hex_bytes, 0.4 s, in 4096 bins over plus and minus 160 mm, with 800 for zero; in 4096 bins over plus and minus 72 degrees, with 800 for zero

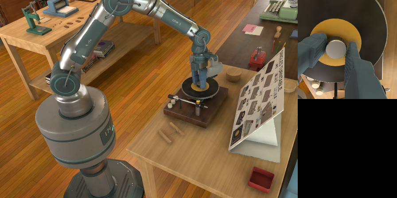R 177 771 1008, 6 99 -10, 50 -12 -86, 35. Base. Camera 876, -7 63 77, 99 10 0

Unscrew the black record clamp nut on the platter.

81A7E0802800815755B6B800800800
